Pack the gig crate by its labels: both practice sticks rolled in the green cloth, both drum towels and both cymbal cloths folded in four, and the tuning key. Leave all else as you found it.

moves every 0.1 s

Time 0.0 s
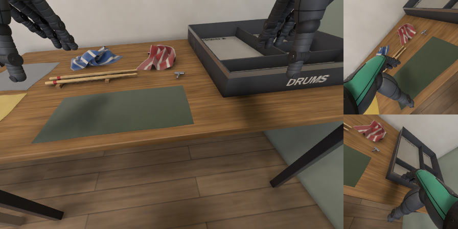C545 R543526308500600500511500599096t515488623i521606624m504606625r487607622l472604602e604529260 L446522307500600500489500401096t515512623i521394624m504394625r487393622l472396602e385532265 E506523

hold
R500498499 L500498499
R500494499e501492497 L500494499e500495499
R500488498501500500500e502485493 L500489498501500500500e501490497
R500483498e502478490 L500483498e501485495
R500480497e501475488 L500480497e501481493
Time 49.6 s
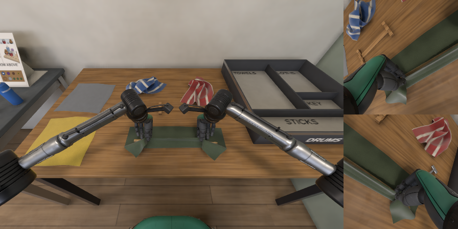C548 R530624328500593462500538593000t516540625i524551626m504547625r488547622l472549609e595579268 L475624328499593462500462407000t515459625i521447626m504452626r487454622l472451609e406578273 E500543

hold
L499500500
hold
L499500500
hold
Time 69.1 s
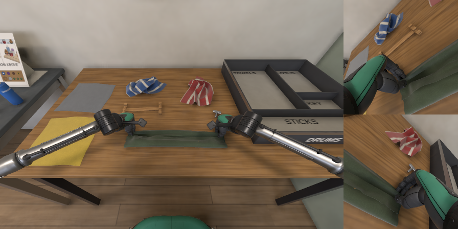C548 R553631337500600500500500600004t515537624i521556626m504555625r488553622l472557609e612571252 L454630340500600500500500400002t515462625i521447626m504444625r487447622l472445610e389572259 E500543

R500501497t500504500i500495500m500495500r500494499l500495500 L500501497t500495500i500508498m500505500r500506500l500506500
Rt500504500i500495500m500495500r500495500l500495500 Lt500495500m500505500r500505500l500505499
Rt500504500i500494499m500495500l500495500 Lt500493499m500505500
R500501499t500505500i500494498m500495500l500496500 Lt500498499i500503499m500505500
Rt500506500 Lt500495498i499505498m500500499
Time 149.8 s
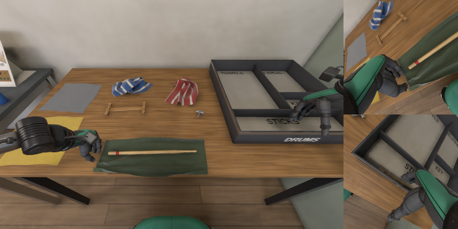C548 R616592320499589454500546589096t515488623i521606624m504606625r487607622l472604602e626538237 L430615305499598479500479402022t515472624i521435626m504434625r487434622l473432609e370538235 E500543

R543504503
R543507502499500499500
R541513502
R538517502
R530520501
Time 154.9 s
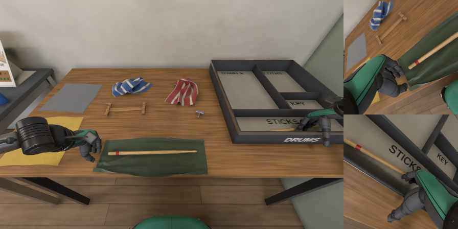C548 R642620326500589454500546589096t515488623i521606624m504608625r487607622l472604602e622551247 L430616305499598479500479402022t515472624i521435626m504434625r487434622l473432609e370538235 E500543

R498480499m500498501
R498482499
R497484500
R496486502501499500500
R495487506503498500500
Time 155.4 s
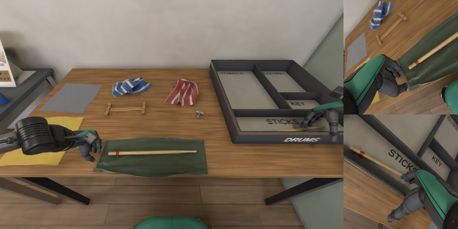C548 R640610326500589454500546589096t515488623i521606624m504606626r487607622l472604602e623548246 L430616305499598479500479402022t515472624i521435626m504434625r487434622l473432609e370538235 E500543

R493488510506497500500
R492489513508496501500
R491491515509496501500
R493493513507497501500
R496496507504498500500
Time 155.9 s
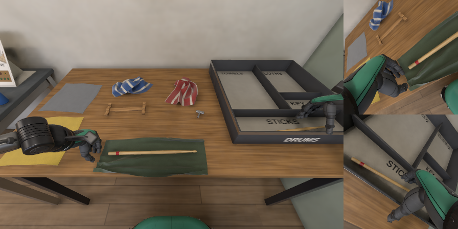C548 R637605333502594465494535593096t515488623i521606624m504606626r487607622l472604602e624547245 L430616305499598479500479402022t515472624i521435626m504434625r487434622l473432609e370538235 E500543

hold
R500500500
hold
R499500501t500507502i500498501m500497500r500497500l500498501
R496500505504498500500t500513501i500492501m500492499r500492500l500494503
R493500510507497501500t500515501i500489501m500489500r500489500l500492504
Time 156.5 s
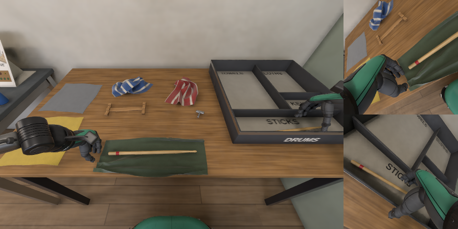C548 R636605334503595468493532594092t515495625i521602625m504602625r487602622l473602604e624547245 L430616305499598479500479402022t515472624i521435626m504434625r487434622l473432609e370538235 E500543

R492501512509496501500t500511500i500488500m500488500r500489499
R492502511509496501500t500511500i500489500m500488500r500489500l500495503
R494503509508496501500t500512500i500489500m500488500r500488500l500492503
R494503508507497501500t500512500i500489500m500488500r500488500l500487503
R495504506506498501500t500510500i500489500m500488500r500488500l500485501
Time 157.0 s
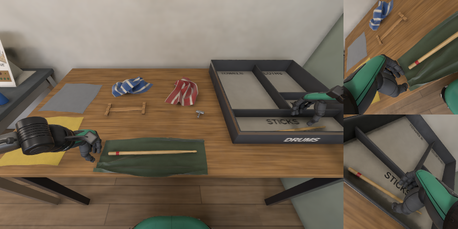C548 R632606340503598481486519597053t515514625i521582626m504583625r487583622l473588609e624547243 L430616305499598479500479402022t515472624i521435626m504434625r487434622l473432609e370538235 E500543

R496505504506499501500t500509500i500488500m500488500r500488500l500488500
R498507501504499501500t500501500i500496500m500496500r500494500l500493500
R499508500503499501500t500504499i500497499m500499499r500494500l500493500
R499511500503499501500t500501500i500497500m500497500r500498500l500498500
R499514499503500500500t500504500i500495500m500495500r500497500l500497500
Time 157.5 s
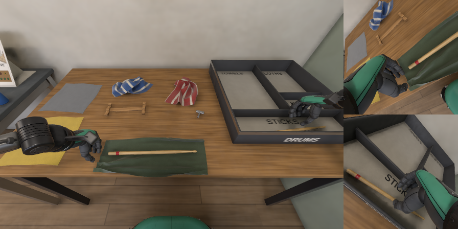C548 R631611341502599489484511598034t515522624i521571625m504572625r487570622l473573609e625547241 L430616305499598479500479402022t515472624i521435626m504434625r487434622l473432609e370538235 E500543

R498518499502500500500
R498519499502500500500t500506499m500499500
R499521500t500501500m500499500
R500521499
R500515499
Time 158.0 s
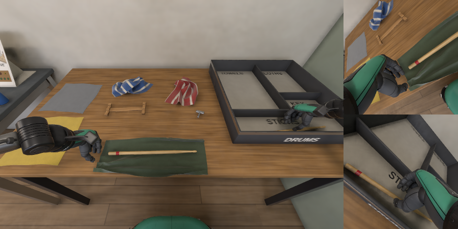C548 R630621341502600491484509598027t515526624i521568625m504568625r487569622l473571609e624550241 L430616305499598479500479402022t515472624i521435626m504434625r487434622l473432609e370538235 E500543

hold
hold
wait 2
R500503500
R501507500
R501510500
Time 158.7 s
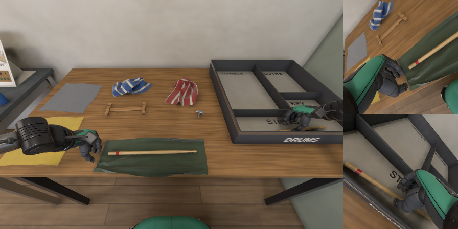C548 R631623341502600491484509598027t515526624i521568625m504568625r487569622l473571609e624551242 L430616305499598479500479402022t515472624i521435626m504434625r487434622l473432609e370538235 E500543

R501510500
R501509499
R501509499e500500501
R501509499
R500508499
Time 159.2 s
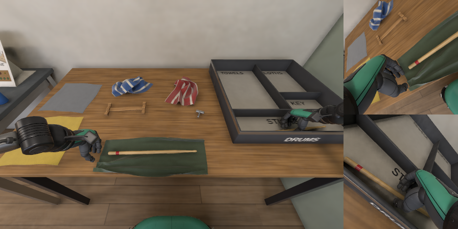C548 R631627340502600491484509598027t515526624i521568625m504568625r487569622l473571609e623553242 L430615305499598479500479402022t515472624i521435626m504434625r487434622l473432609e370537235 E500543

R500505499
hold
Ri500501500
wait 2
Rt500505500i500496500m500495500r500495500l500495500
hold
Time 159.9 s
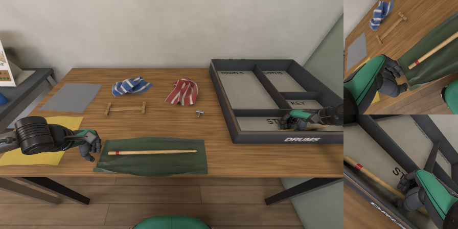C548 R631628340502600492484509598026t515526624i521568625m504567625r487568622l473570609e623553242 L430615305499598479500479402022t515472624i521435626m504434625r487434622l473432609e370537235 E500543

Rt500505500i500496500m500495500r500494500l500495500
Rt500504500i500496500m500495500r500494500l500495500
Rt500504500i500496500m500495500r500494500l500495500
Rt500504500i500495500m500495500r500494500l500495500
Rt500505500i500495500m500495500r500494500l500495500
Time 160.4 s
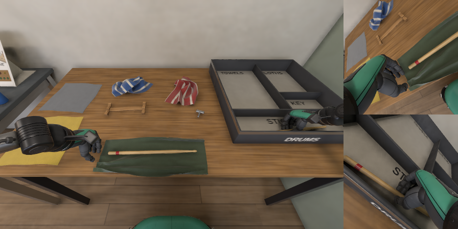C548 R631628340502600491484509598011t515533625i521560625m504559626r487557622l473561609e623553242 L430615305499598479500479402022t515472624i521435626m504434625r487434622l473432609e371537235 E500543

Rt500500499i500495500m500500499r500494500l500495500
Rt500500499m500501499r500499499l500495500
Rt500508498i500499499m500498499r500498499
Rt501513497i499498499m500496500
Rt501516496i499496498m500496499
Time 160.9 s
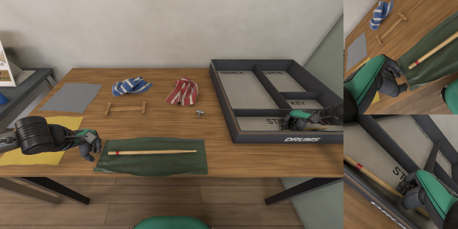C548 R631628340502600491484509598009t515534625i521559625m504558625r487555622l473555609e623553242 L430615305499598479500479402022t515472624i521435626m504434625r487434622l473432609e370537235 E500543

Rt501514496i499495498r501498499
R500500501t501513496i500494498m501496498r501497499
R500497502
R500493502r500498499
R500488502
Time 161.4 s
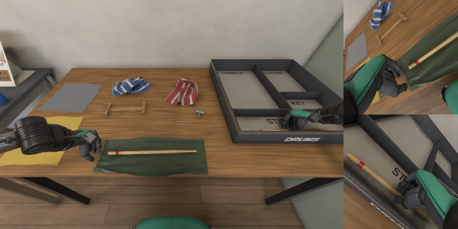C548 R631627341502600491484509598008t516535624i521559625m504558625r487554622l473555609e623553242 L430615305499598479500479402022t515472624i521435626m504434625r487434622l473432609e370537234 E500543

R500486502
R500485502
R500485502
R499483502
R499481502
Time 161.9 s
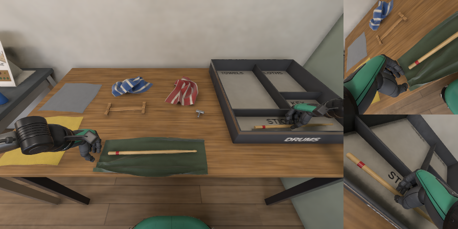C548 R631619342502600491484509598008t516535624i521559625m504558625r487554621l473555609e624550242 L430615305499598479500479402022t515472624i521435626m504434625r487434622l473432609e370537235 E500543

R498479501501501500500
R496478502
R495476502501502501500
R495474502502502501500
R494473501502502501500
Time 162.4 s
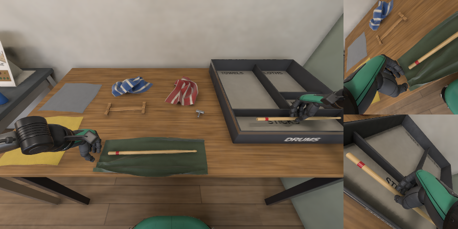C548 R629609343501600493486507599008t516535624i521559625m504558625r487554621l473555609e625545240 L430615305499598479500479402022t515472624i521435626m504434625r487434622l473432609e370537235 E500543

R494475501502502500500t499512496m500495498
R495483500
R498493500
hold
hold
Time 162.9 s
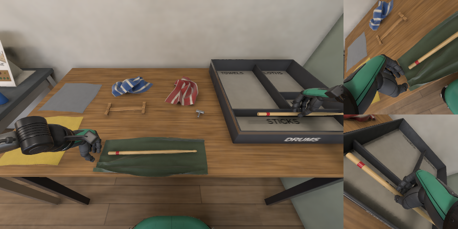C548 R627602343501600495488505599008t515535624i521559625m504557625r487554621l473555609e626542238 L430615305499598479500479402022t515472624i521435626m504434625r487434622l473432609e370537235 E500543

hold
R485498498 L496499504501500500500
R469496497501501501500 L492498509
R459496497502501500500r501500500 L489497511502500500500
R458496497502501500500 L489496511502500500500
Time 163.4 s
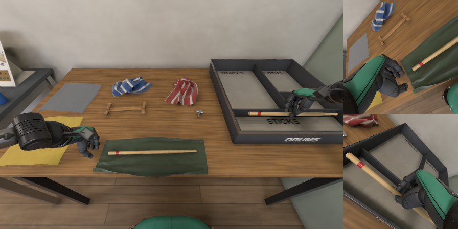C548 R618601342501600496489504599008t515535624i521559625m504557625r487554621l473555609e626540237 L428615308499598480499480402022t515472624i521435626m504434625r487434622l473432609e370537235 E500543

R459497496502501500500 L490496511502500500500
R460497496 L491497512502500500500
R459498497501501501500 L491498511502500500500
R457497498 L492498510
R457498497501500501500 L492498509502500500500
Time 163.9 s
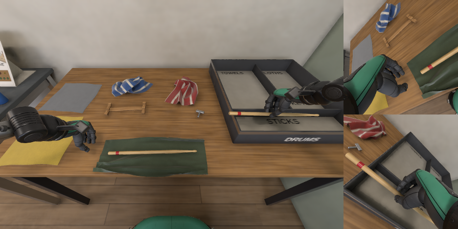C548 R595600341500600499491501600008t515535624i521559625m504557625r488555621l473555609e626541238 L423613314500599483499483401022t515472624i521435626m504434625r487434622l473432609e370536234 E500543

R457498497501500500500 L493498509
R458499496501501500500t500511497m500494497r499501500 L492499508502500500500
R457499496 L493499508502500500500
R456500495 L494499507502500500500
R454500495r500499500e491521518 L495499507502500500500
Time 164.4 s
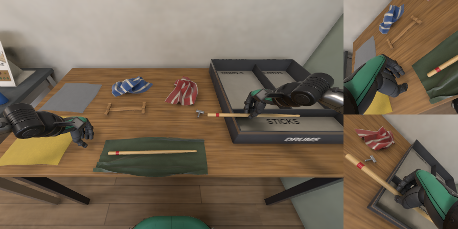C548 R573600339500600500492500600008t515535625i521559625m504557625r487555621l473555609e624550243 L419613318500599486499486401022t515472624i521435626m504434625r487434622l473432609e370536234 E500543

R453501495 L495500507503500500500
R452502496 L494501507503500500500
R451503495 L493501506503500500500
R449503494 L493502505502500500500
R448504492500501500500 L494502505502500500500
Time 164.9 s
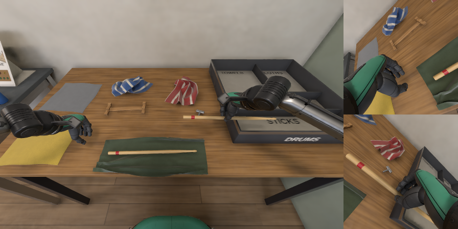C548 R548601336500600500492500600008t515535625i521559625m504557625r487555622l473555609e616563254 L416613321500600491499491400022t515472624i521435626m504434625r487434622l473432609e370536234 E500543

R447503492 L494502506503500500500
R447503492 L494501506503500500500
R448503493 L494501506503500500500
R449504494e464517525 L495501505
R449504494e463514524 L496501505502500500500
